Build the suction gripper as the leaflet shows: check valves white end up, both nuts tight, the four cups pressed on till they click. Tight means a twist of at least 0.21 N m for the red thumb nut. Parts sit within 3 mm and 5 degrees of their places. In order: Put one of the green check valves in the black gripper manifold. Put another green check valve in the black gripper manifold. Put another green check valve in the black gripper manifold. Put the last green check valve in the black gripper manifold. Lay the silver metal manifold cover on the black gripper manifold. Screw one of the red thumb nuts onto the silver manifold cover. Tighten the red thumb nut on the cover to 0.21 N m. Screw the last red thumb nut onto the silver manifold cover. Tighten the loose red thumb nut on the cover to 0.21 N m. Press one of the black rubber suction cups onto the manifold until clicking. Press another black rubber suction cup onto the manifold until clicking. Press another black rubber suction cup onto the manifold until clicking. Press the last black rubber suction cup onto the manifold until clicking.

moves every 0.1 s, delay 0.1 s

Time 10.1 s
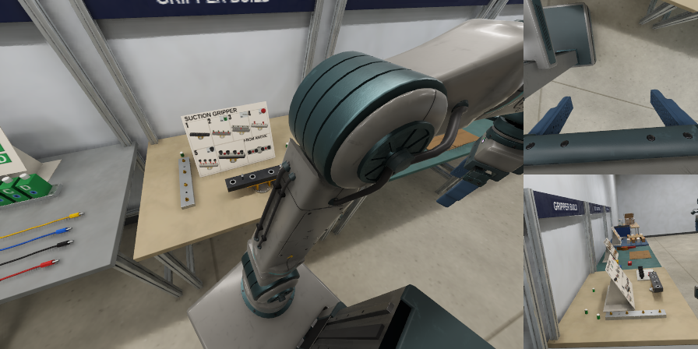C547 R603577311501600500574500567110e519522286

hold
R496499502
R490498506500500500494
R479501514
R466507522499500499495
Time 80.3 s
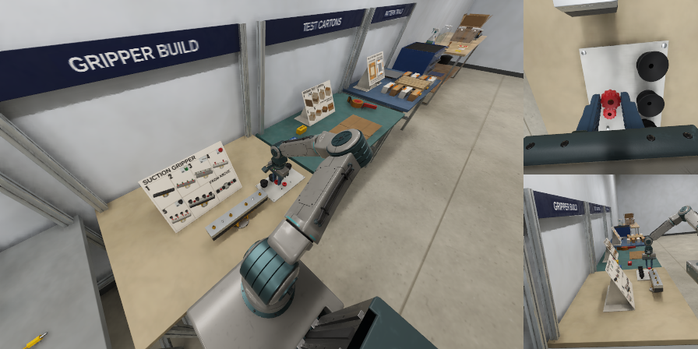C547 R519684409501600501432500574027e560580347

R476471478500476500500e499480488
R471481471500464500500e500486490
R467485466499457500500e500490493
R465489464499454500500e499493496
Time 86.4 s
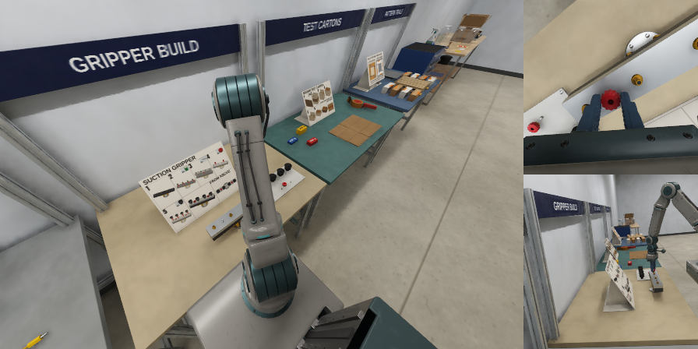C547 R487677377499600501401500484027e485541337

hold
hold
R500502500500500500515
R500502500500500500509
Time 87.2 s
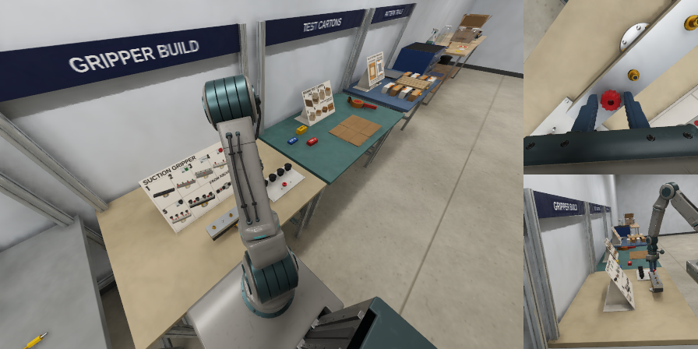C547 R487678377500600501400500496036e483542337

R500500500500450500500
R500500500500444500500
R500500500500443500500
R500500500500443500500
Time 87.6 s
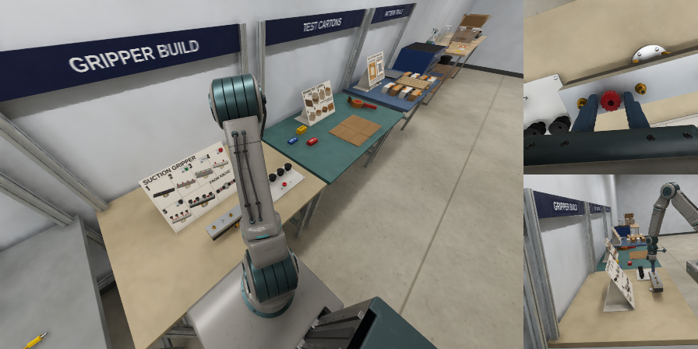C547 R487678376499600500427500431036e488541338

R500500500500443500500
R500500500500444500500
R500500500500444500500e522500504
R500500500500443500500
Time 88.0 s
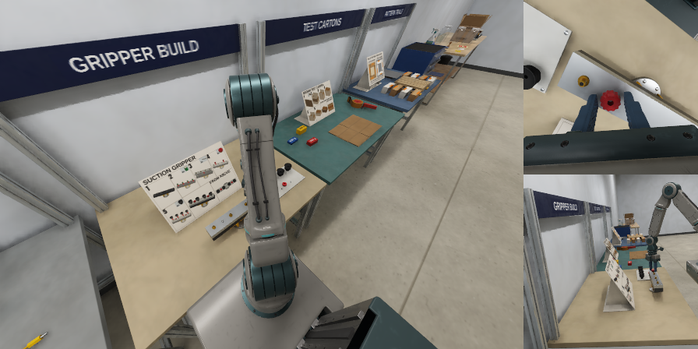C547 R487678376500600500500500400036e495541339

R501500500500443500500
R500500500499444500500
R500500500499444500500
R500501501500444500500
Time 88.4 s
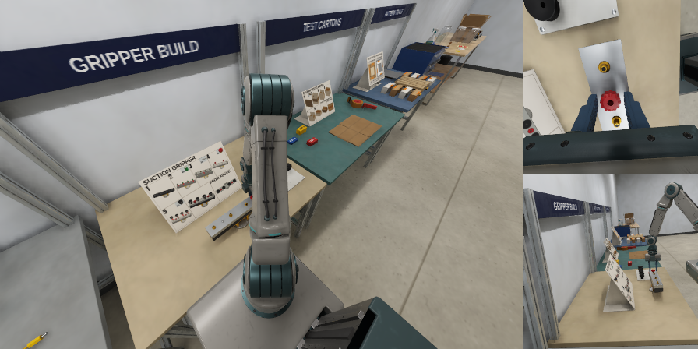C547 R488678376500600499566500425036e502541340

R500501500500443500500e523505503
R500500499500443500500
R500500500500444500500
R500500500500444500500
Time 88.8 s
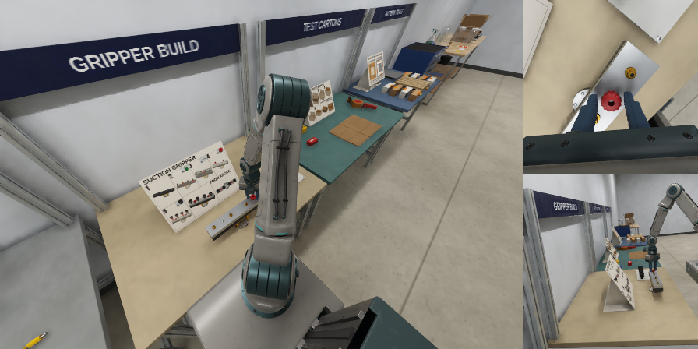C547 R488678377501600500600499507036e512543341

R499501500499443500500
R500501500499443500500
R501500500500444500500e525509504
R500500500500444500500
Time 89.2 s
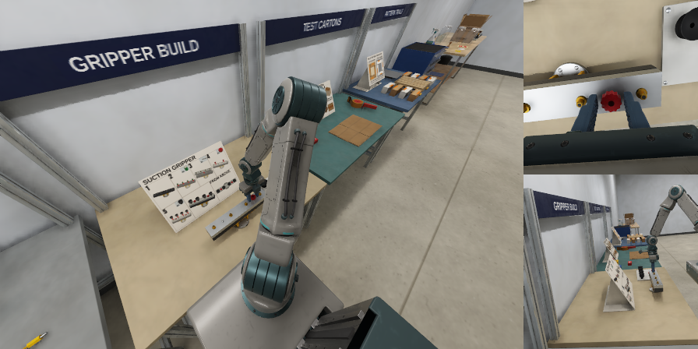C547 R488678377501600499563500577036e521546343

R500500500500443500500
R500500500500443500500
R500500500500444500500e524513503
R500500500500444500500
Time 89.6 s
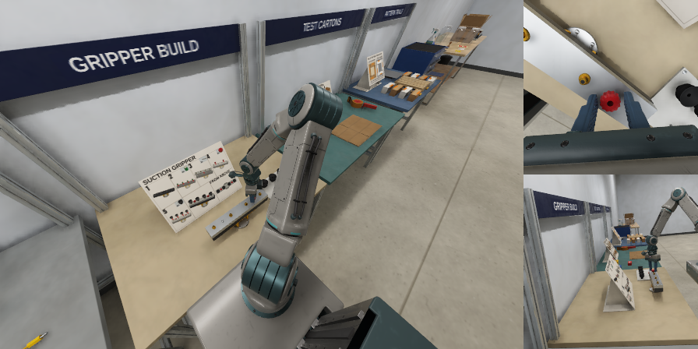C547 R488678377501600500487500599036e531551344

R500501500500443500500
R500500500500443500500
R500500499500443500500e522515503
R500500500500443500500
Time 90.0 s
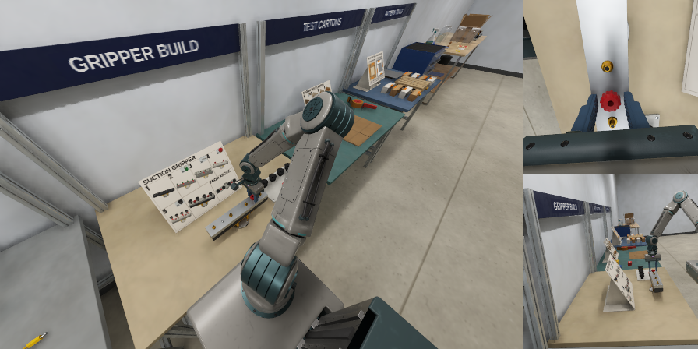C547 R488678377501600501419500559036e540556345

R500501500500443500500
R500501500500444500500e518516502
R500500500500456500500
R500500500500477500500
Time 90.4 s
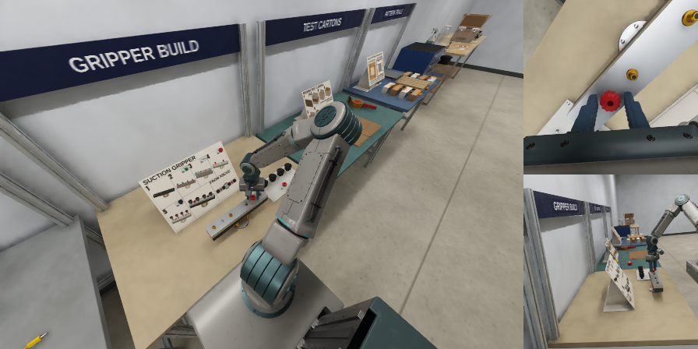C547 R487678377500600501400500491036e545561346

hold
hold
R501500500499500500464
hold
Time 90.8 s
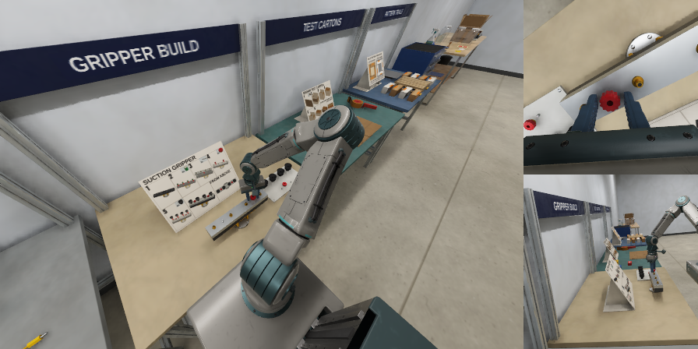C547 R487678377500600501404500471036e547563346

R500500500
hold
hold
hold
R500500500500523500500
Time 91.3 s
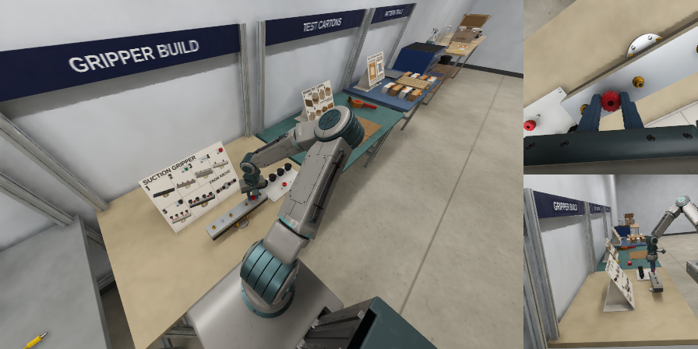C547 R487678377500600500404500471027e547563346

R500500500500546500500e488488498
R500500500500557500500
R500500500500557500500e483486498
R500500500500557500500
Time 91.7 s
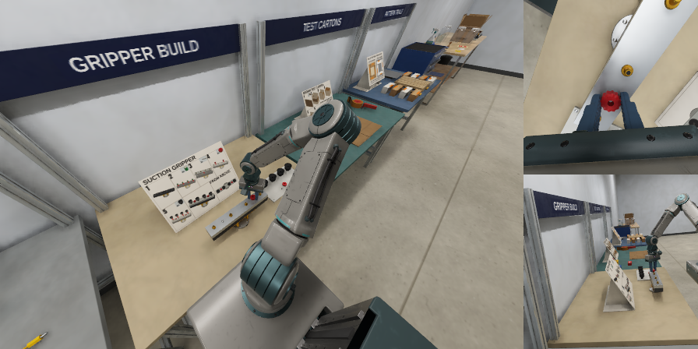C547 R487678377500600500405500532027e543559346

R500500500501557500500e481486497
R499500500500557500500
R499500500500557500500
R499500500500557500500
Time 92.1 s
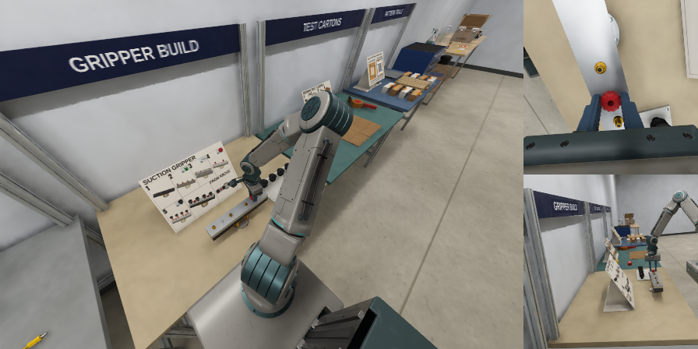C547 R487678377500600500468500595027e532552344

R499500500500557500500e479488497
R500500500500556500500
R500500500500556500500
R500500500500557499500e477491497
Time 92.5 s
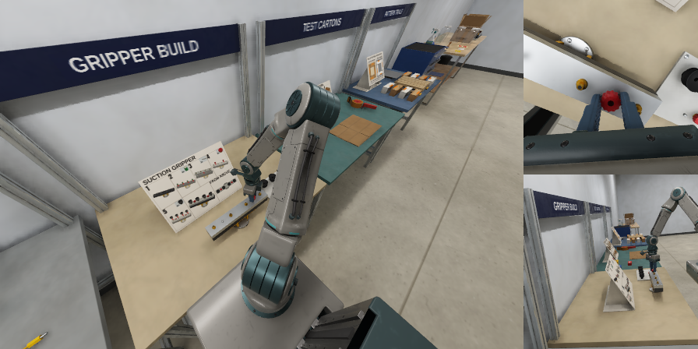C547 R488678377500600500537500593027e526548344

R500500500500557500500
R500500500500557500500
R500500500500557500500
R500500500500557500500
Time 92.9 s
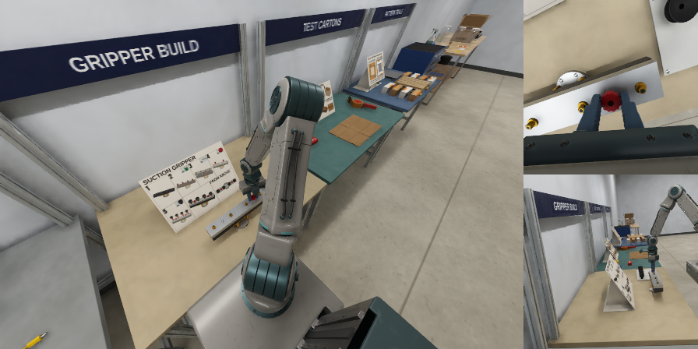C547 R488678377500600500597500526027e514544342

R500500500500557500500e480496498
R500500500500557500500
R500500500500556500500
R500500500500556500500
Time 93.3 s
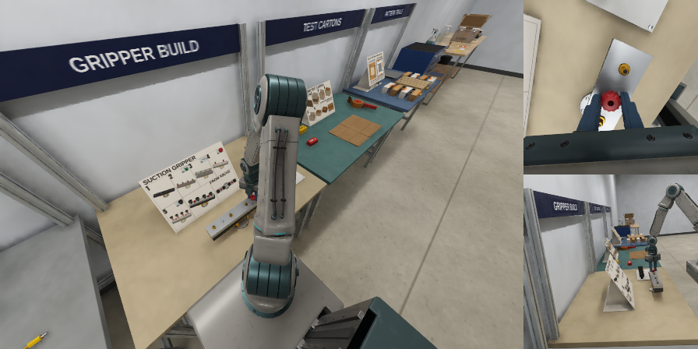C547 R488679377500600500585500448027e505542341

R500500500500557500500
R500500500500557500500
R500500500500556500500e484499498
R500500500500556500500
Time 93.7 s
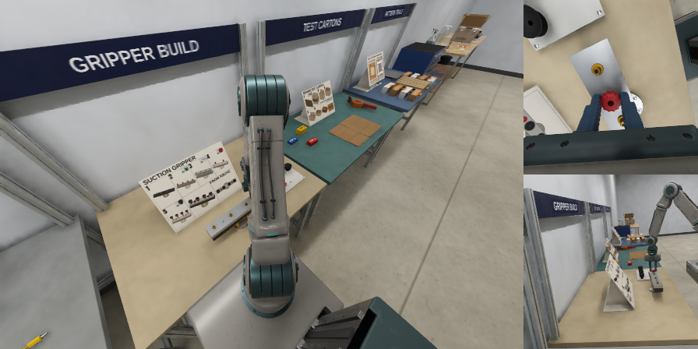C547 R488679377500600500520500402027e497541340

R500500500500557500500
R500500500500557500500
R500500500500557500500
R500500500500556500500
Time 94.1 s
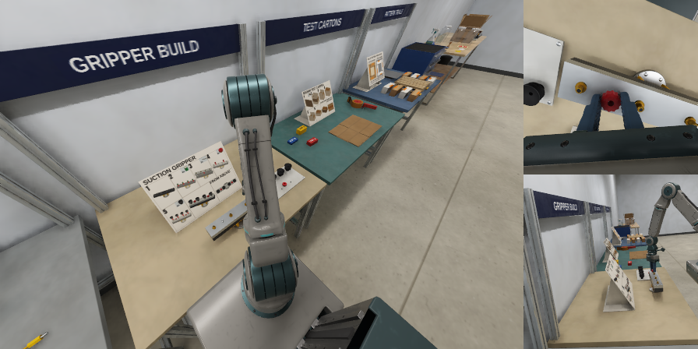C547 R487679377499600500442500419027e489541338

R500500500500556500500e484501496
R500500500500556500500
R500500500500553500515e475504496
R500500500500534500509
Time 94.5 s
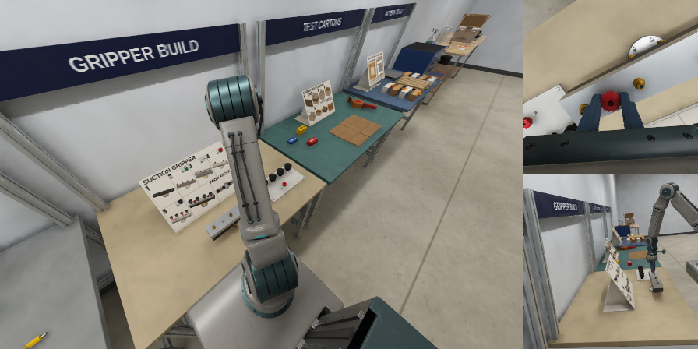C547 R487678377500600501403500476031e484542337

R500500500500510500500
R501500500500479500500
R501500500500456500500
R500500500500445500500
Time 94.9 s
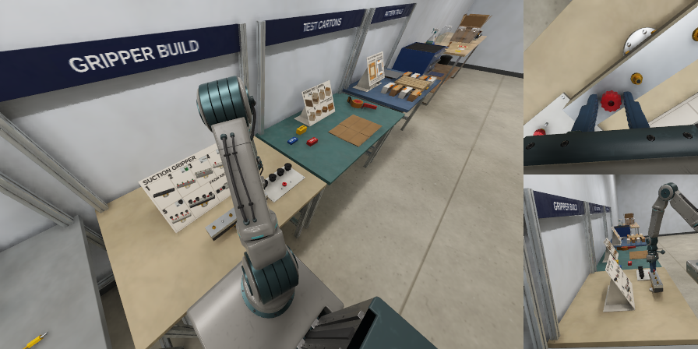C547 R488679377500600500406500466036e481542337

R500500500500443500500
R500500500500443500500
R499500500500443500500
R500500500500443500500
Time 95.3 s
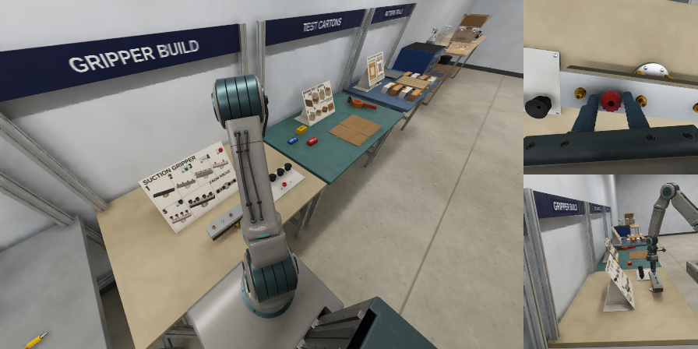C547 R487679377500600500461500408036e488541338

R500499500500443501500
R500499499500444501500e523500503
R500500499500444500500
R500500500500444500500
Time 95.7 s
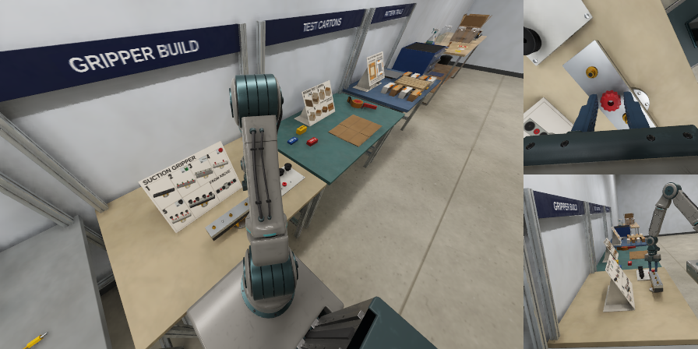C547 R488678376499600500540500408036e496541339

R500500500500443500500
R500500500500443500500e522503504
R500500500500444500500
R500500501500444500500
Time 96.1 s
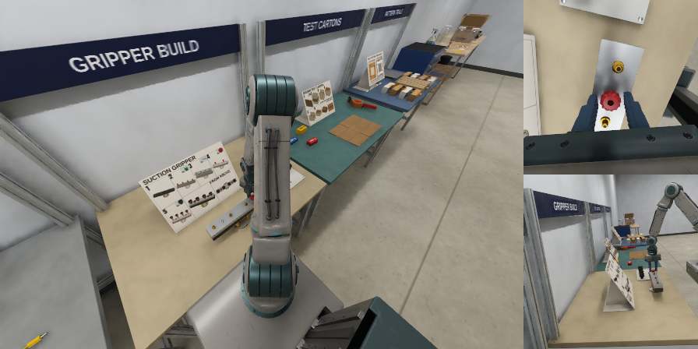C547 R488678376500600500590500457036e503542340

R500500500500443500500
R500500499500443500500
R500500500500444500500
R500501500500444500500e523507504
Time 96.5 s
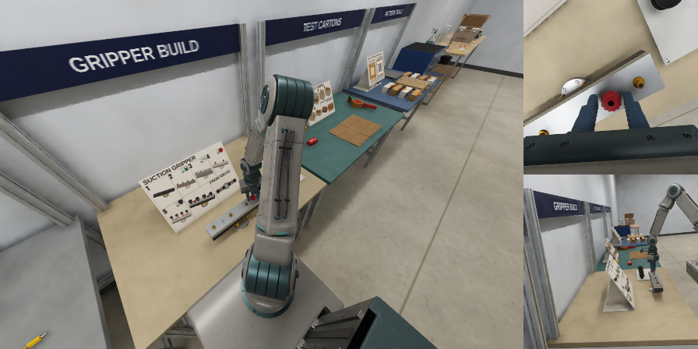C547 R488678377500600500589500546036e513544342

R500501500500444500500
R501500500500443500500
R500500500500443500500e524509504
R500500500500443500500
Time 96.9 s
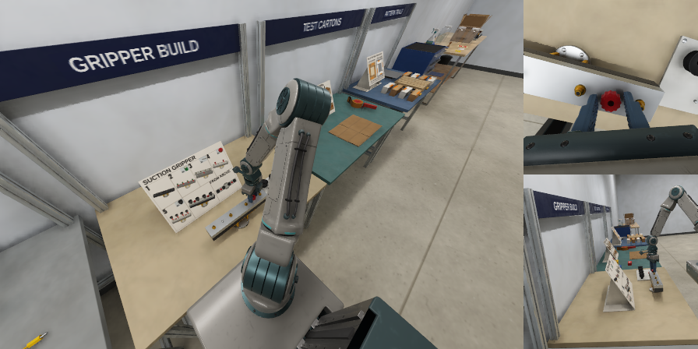C547 R488678377500600500537500593036e520546343

R500500500500444500500
R500500500500444500500e523512503
R500500500500443500500
R500500500500443500500
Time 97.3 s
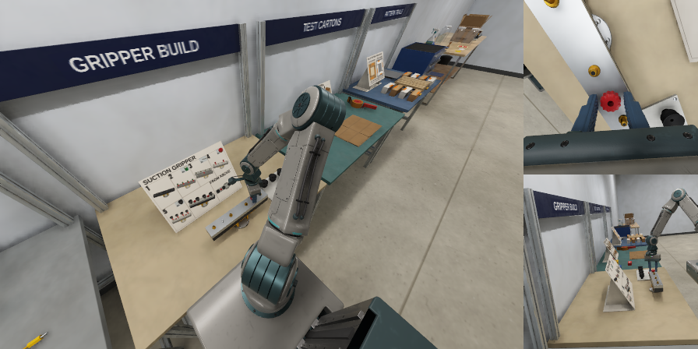C547 R488679377501600500458500591036e530550344

R500500500500443500500e521513503
R499500499500443500500
R500500500500444500500
R500500500500444500500e520515502
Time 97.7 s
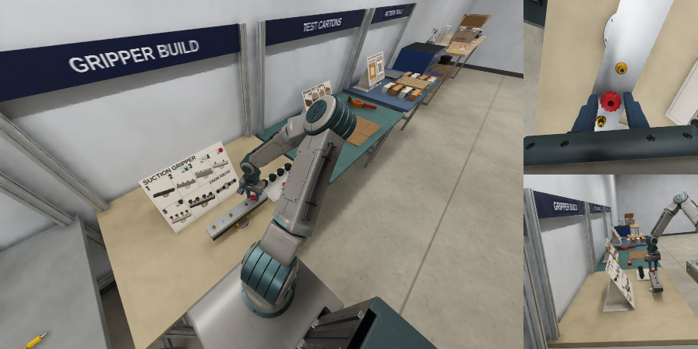C547 R487679377500600500402500522036e540557346

R499500500500447501500
R500500500500466501500
R500500500500486500500
hold
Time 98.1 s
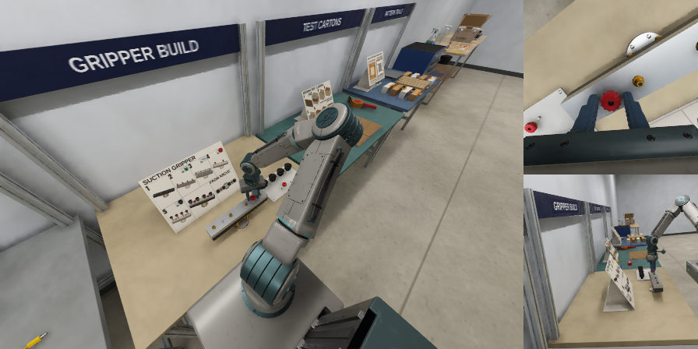C547 R487678377499600501404500472036e545561346

R500500500500500500464
hold
hold
hold
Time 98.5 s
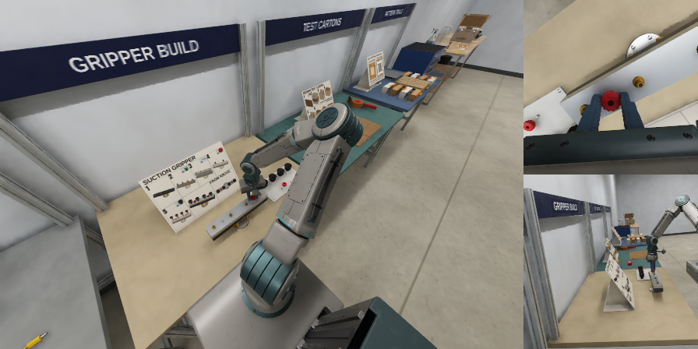C547 R487678377500600500404500471027e545561346

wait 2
R500500499500523500500
R500500500500546500500e487489499
R500500500500556500500
R500500500500557500500
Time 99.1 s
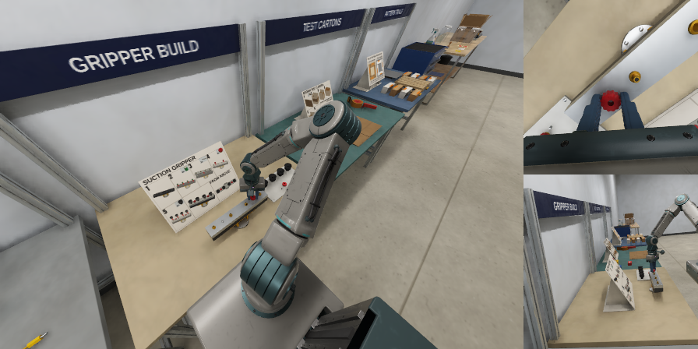C547 R488679377500600501401500512027e541558346

R500500500500557500500e480486497
R500500500500557500500
R500500500500557500500
R500500500500557500500e479488498
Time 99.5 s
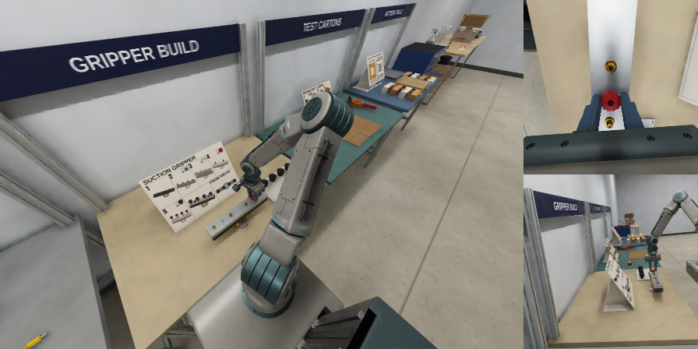C547 R487679377500600501440500580027e532552344

R499500500500557500500
R499500500500557500500
R499500500500557500500
R499500500500557500500e479492497
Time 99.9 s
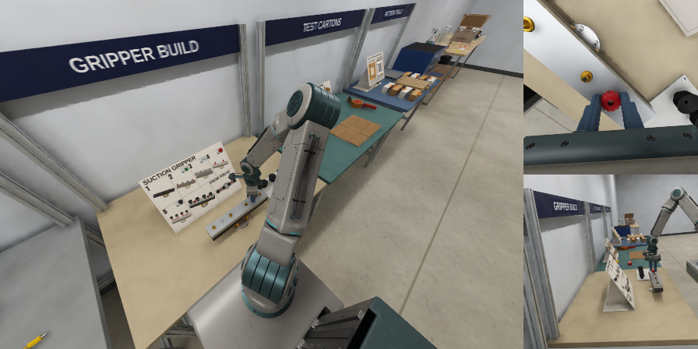C547 R488679377501600500518500598027e523547343

R499500500500557500500
R499500500500557500500
R499500500500556500500
R499500500500556500500
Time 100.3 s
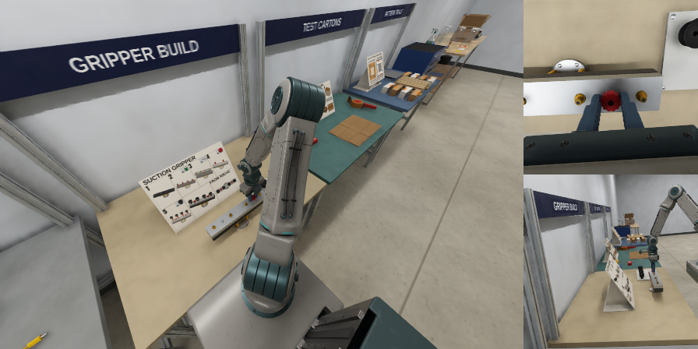C547 R488679377501600500578500562027e516545342

R500500500500557500500
R500500500500557500500e482497497
R500500500500557500500
R500500500500557500500
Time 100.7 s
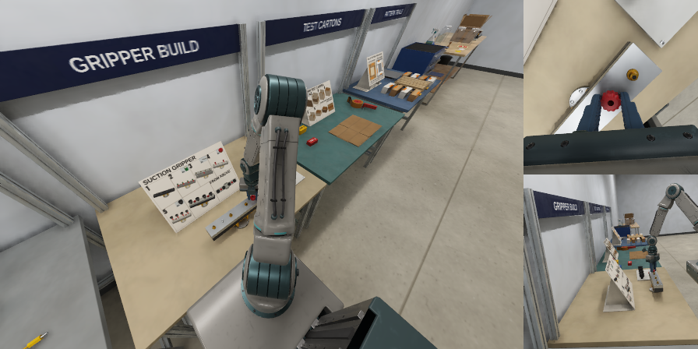C547 R488679377500600499597500476027e505542341

R500500500500557500500
R500500500500556500500
R500500500500556500500
R500500500500557500500
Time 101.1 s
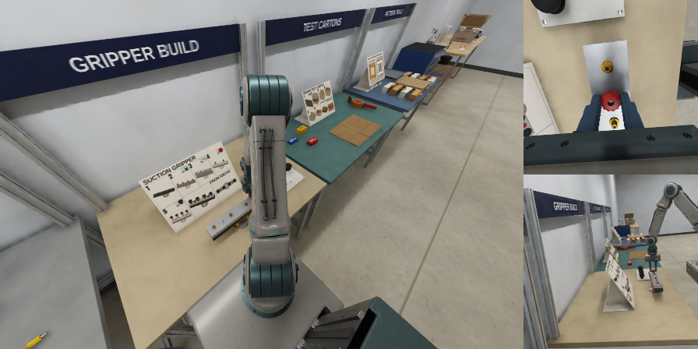C547 R488679376500600499549500413027e496541340

R500500500500557500500e485500498
R500500500500556500500
R500500500500556500500
R500500500500557500500
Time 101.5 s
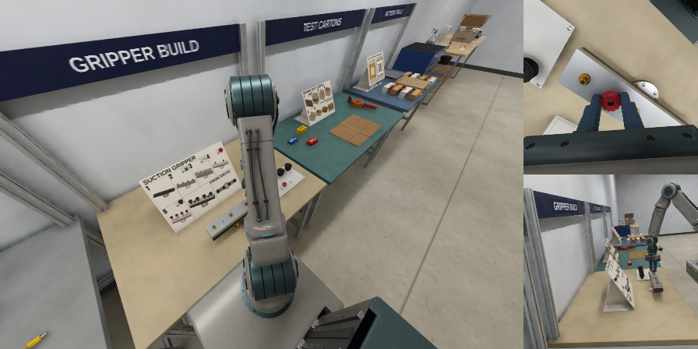C547 R487679377499600500470500405027e489541339

R500500500500557500500
R500500500500556500500
R500500500500556500500
R500501500500553500514
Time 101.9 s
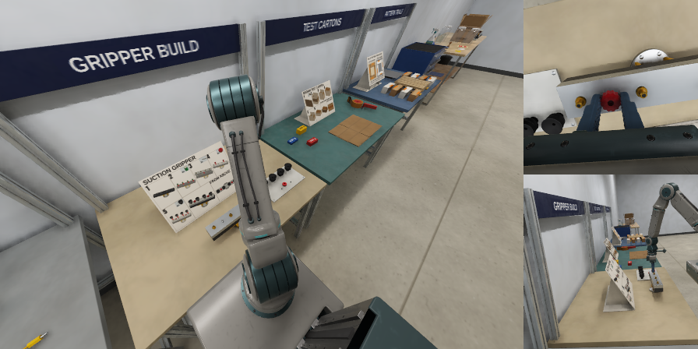C547 R487679377499600500410499457027e481542337

R500500500500534500509
R500500500500513500500
hold
R500500499500496499500
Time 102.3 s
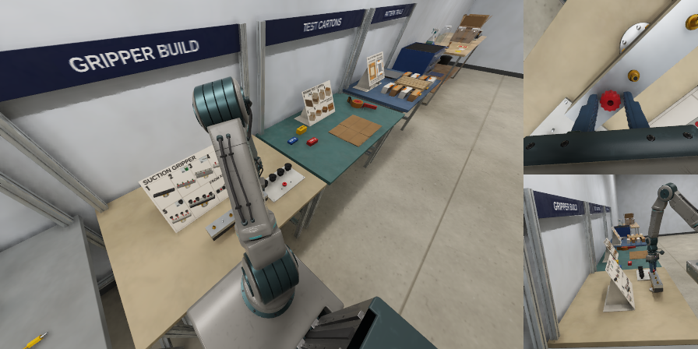C547 R487679377499600501400499497036e478543337

R500500500500477499500
R500500500500456500500
R501500500500445501500
R501500500500443500500
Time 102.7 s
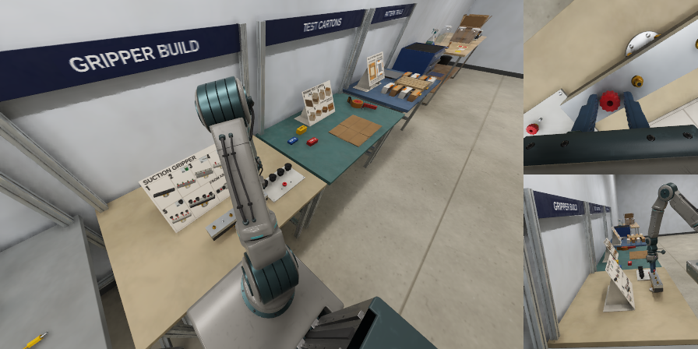C547 R488679377500600500406500466036e480543337

R500500500500443500500
R499500500500443500500
R500500500500444500500
R500500500500444500500
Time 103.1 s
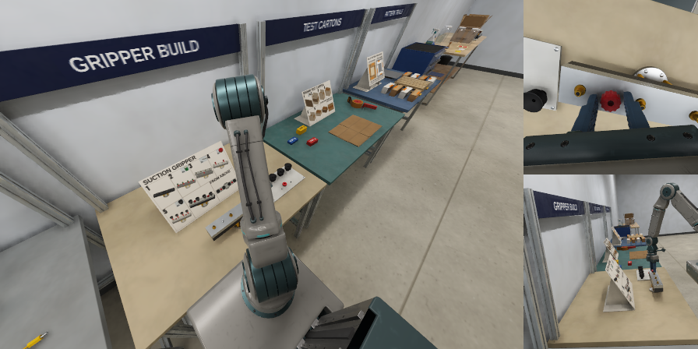C547 R487679377500600500470500405036e489541339

R500500500500443500500
R500500500500443500500e523500504
R500500500499444500500
R500500500499444500500
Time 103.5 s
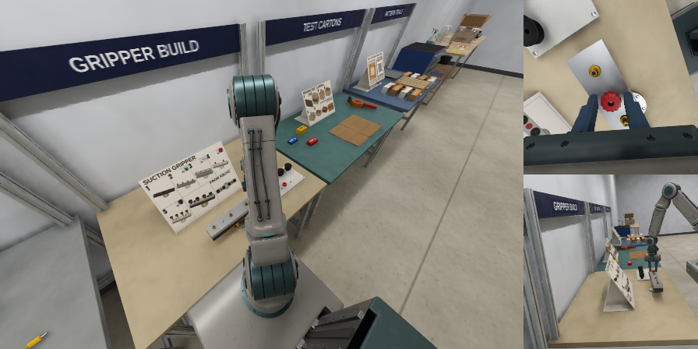C547 R488679377500600500549500413036e498542340

R500500500500443500500
R500500499500443501500
R500500500500444500500
R500500500500444500500
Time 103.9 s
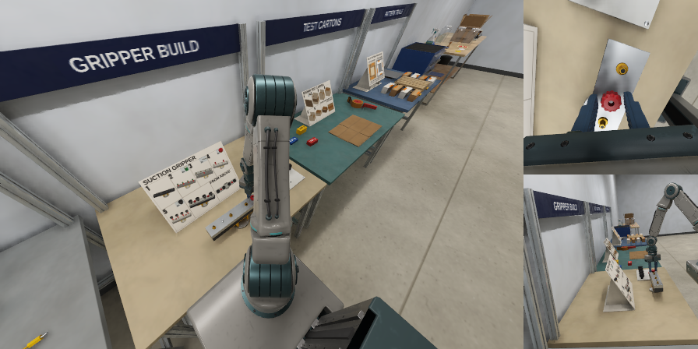C547 R488679377500600499597500477036e505542341

R499500500500444500500
R500500500499444500500e524506504
R500500500500443500500
R501500500500443500500
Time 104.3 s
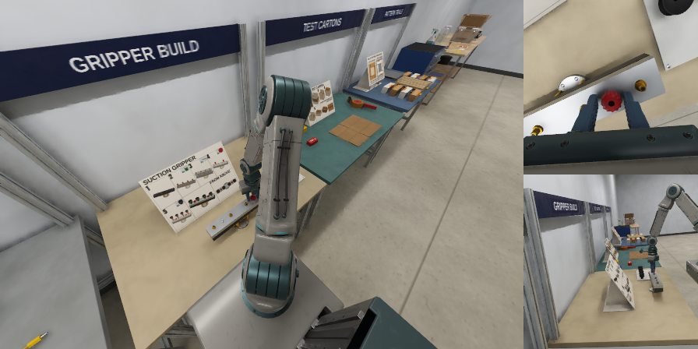C547 R488679377501600499584500554036e514544342

R500500499500443500500
R500500500500444500500e525509504
R500500500500444500500
R500500500500444500500
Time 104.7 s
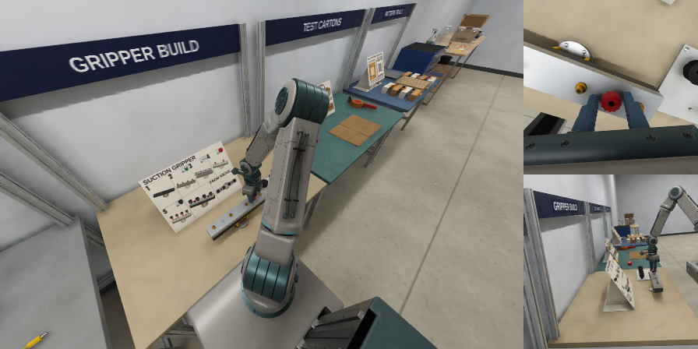C547 R488679377501600500518500598036e524548344

R500500500500443500500
R499500500500443500500e524513503
R500500500500443500500
R500500500500443500500
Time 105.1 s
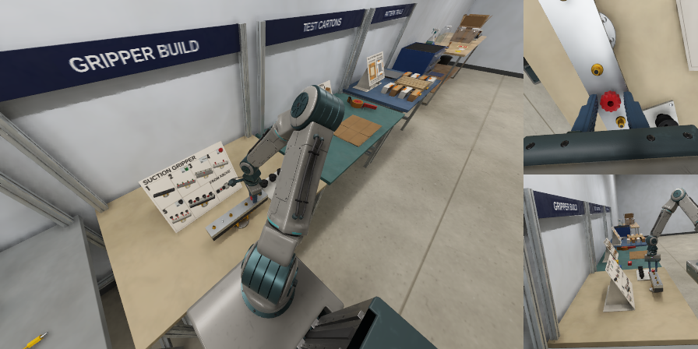C547 R487679377501600501449500586036e531551345

R500500500500443500500
R500500500500444500500e521515503
R500500500500444500500
R500500500500447500500
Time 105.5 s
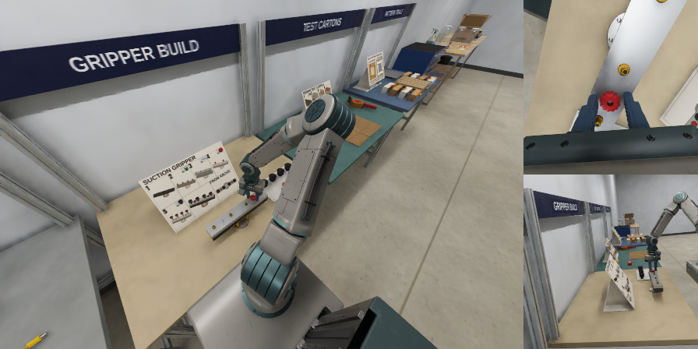C547 R487679377500600501402500522036e539557346

R500500499500466500500
R500500499500486500500
R500500500
R500500500500500500464
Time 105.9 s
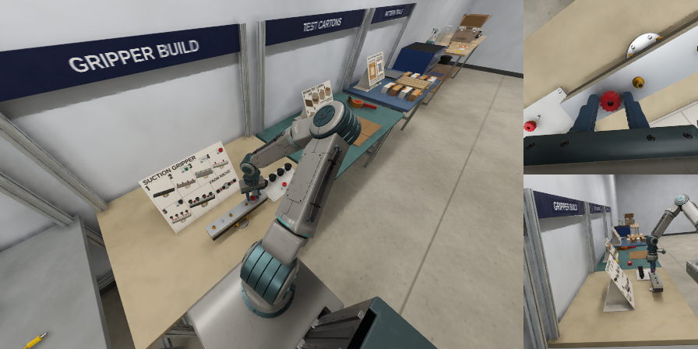C547 R487679377500600501404500471036e543560346

hold
hold
hold
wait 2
R500500500500523501500e497497499
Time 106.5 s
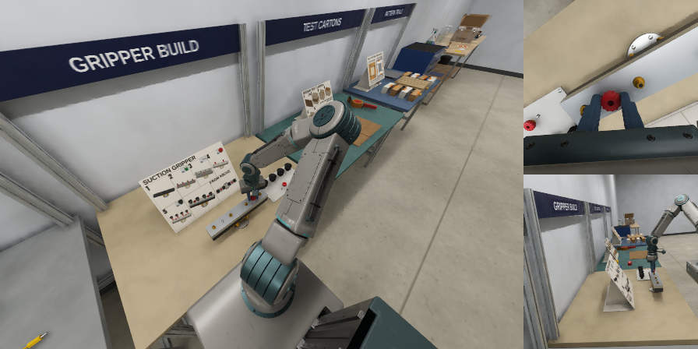C547 R487679377500600501404500471027e543560346

R500500500500546501500
R500500500500556500500
R500500500500557500500e482487498
R500500500500557500500
